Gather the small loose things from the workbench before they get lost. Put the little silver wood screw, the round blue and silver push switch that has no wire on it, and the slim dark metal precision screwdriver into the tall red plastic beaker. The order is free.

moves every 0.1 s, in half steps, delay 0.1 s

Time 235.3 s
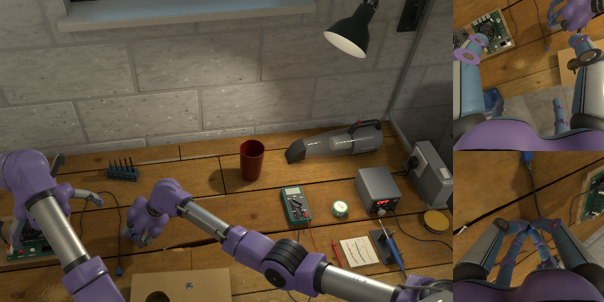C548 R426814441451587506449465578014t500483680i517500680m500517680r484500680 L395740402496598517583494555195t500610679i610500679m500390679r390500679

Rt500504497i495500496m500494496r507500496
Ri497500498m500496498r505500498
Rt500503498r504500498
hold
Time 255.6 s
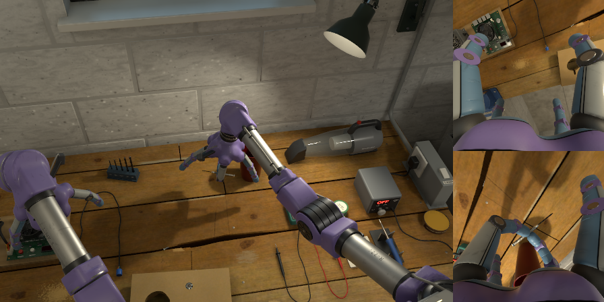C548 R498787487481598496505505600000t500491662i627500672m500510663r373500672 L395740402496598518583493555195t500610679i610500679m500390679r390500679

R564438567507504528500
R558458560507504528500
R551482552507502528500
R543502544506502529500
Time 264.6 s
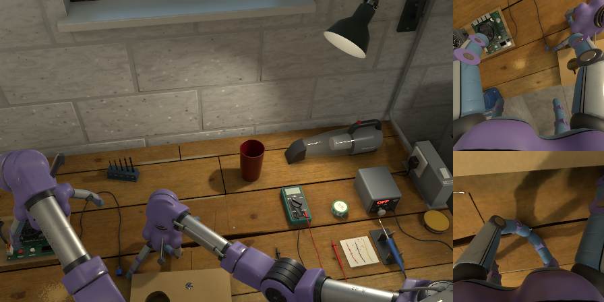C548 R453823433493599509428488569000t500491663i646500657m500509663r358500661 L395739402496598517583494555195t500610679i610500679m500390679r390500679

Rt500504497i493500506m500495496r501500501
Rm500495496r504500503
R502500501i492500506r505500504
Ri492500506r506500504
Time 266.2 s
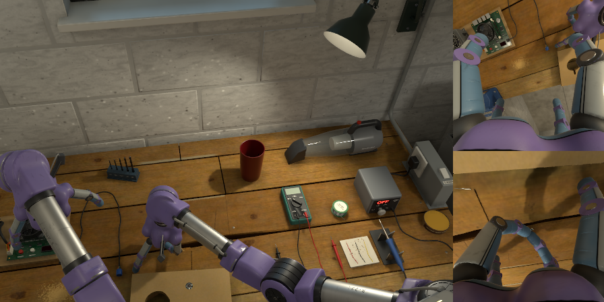C548 R453818433493599509428488568000t500492663i623500673m500509663r369500670 L395740402496598517583493555195t500610679i610500679m500390679r390500679

R506464505i506500497
R505472504i504500497
Ri502500498
hold
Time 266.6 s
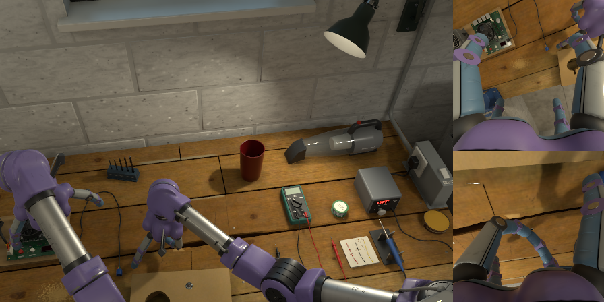C548 R454812434493599509428488568000t500492663i629500670m500508663r368500669 L395740402496598517583493555195t500610679i610500679m500390679r390500679

R500500500i502500499
hold
R501496503
R507482510498498499500
R514466518498496499500
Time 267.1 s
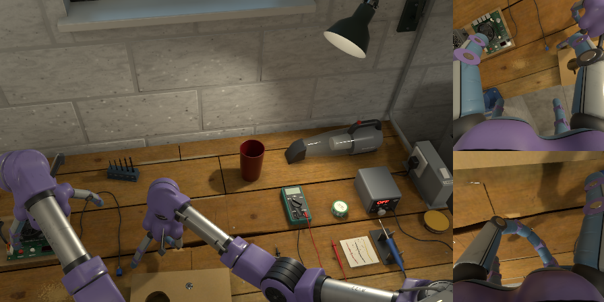C548 R455812435493599509428489568000t500492663i632500668m500508663r368500669 L395740402496598517583494555195t500610679i610500679m500390679r390500679

R521454530502494496500r499500499
R531452543503490493500
R544452562505486489500r500500499
R558456578507486490500r501500500
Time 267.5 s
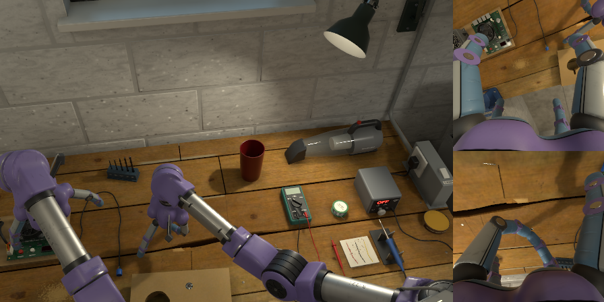C548 R459803441495599510425490565000t500492663i632500668m500508663r368500668 L395740402496598517583493555195t500610679i610500679m500390679r390500679

R568460587507486490500
R574464592506486487500t500503498i499500501m500496497r501500501
R576464593506486487500i498500502r502500502
R575462590507486490500i496500503m500495496r504500503
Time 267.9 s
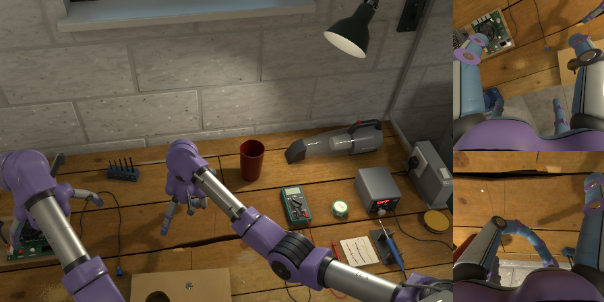C548 R475794461502599515417494555000t500492663i631500669m500508663r369500668 L395740402496598517583493555195t500610679i610500679m500390679r390500679

R576460588507486490500t500504497r506500504
R578460589507486490500i498500501r505500503
R580462588506488492500i498500501r505500502
R581462586505488494500i498500501r503500502
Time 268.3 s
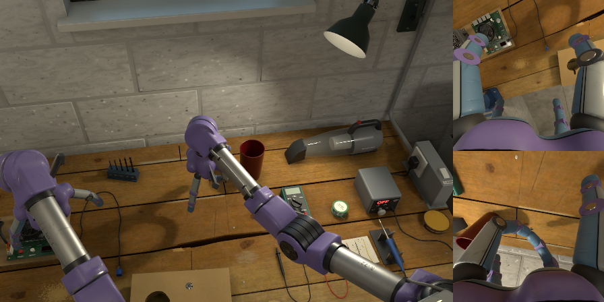C548 R491785481507598519411498545000t500492663i628500671m500508663r374500672 L395740402496598517583493555195t500610679i610500679m500390679r390500679

R582462585505488494500i497500501r503500502
R583462583504488495500i497500502
R583468578504488497500i497500502
R580480570502488496500i496500502
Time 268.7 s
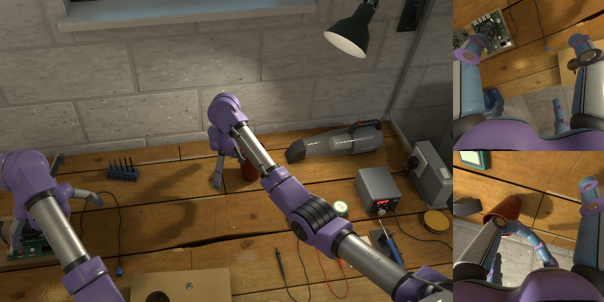C548 R509777499509597523407500537000t500492663i625500673m500508663r378500674 L395740402496598518583493555195t500610679i610500679m500390679r390500679

R561496553501492498500i499500500
R543510536500496500500i499500500
R531522523502496501500i499500500
R526530519502498501500t500503498i501500499m500496497r499500499
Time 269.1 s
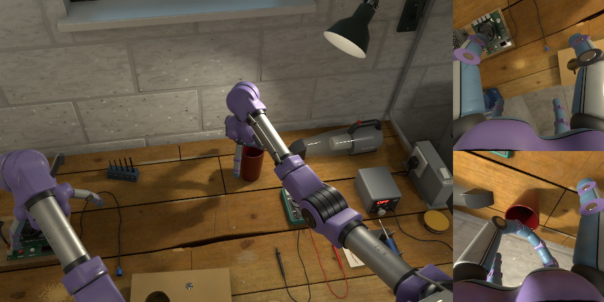C548 R521777509508597523405501532000t500492663i622500674m500508663r378500675 L395740402496598517583493555195t500610679i610500679m500390679r390500679

R522536515t500502498i505500497r495500497
R515532511500500500500i507500496r493500496
R508518506i507500496r493500496
hold
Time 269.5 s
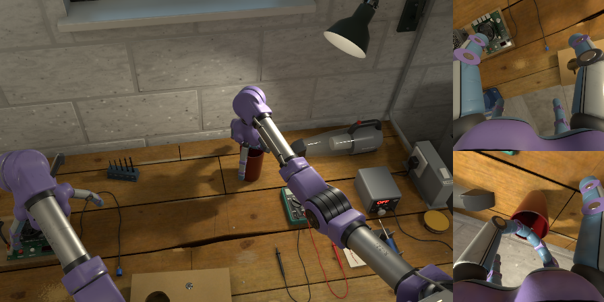C548 R525784512508597523405501531000t500492663i627500671m500508663r373500672 L395740402496598517583493555195t500610679i610500679m500390679r390500679

R500500500i503500498r497500498
Ri502500499
Ri503500499m500497498r498500498
Rt500501499i509500494m500498499r492500494
